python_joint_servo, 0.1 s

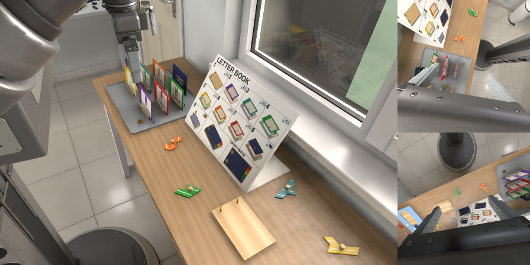R joints 121 -1 -86 125 -73 26 -139, 318 7 433, 0 1 -100, 0 100 1, 110. L joints 103 78 -95 121 -77 26 -121, 385 386 350, -2 -45 -89, -98 -16 10, 110. Torso joints 835. Base. Camera 271 -577 730, 25 70 -67, 94 -33 0
right.servo_j([2.112, -0.012, -1.508, 2.185, -1.271, 0.455, -2.420])
right.gripper.move(0.110)
left.servo_j([1.804, 1.368, -1.655, 2.113, -1.342, 0.460, -2.119])
left.gripper.move(0.110)
torso.move(0.835)
base.move(0.000, 0.000, 0.000)

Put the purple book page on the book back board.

right.servo_j([2.080, -0.040, -1.573, 2.146, -1.192, 0.319, -2.389])
left.servo_j([1.725, 1.371, -1.700, 2.098, -1.258, 0.389, -2.149])
left.gripper.move(0.070)
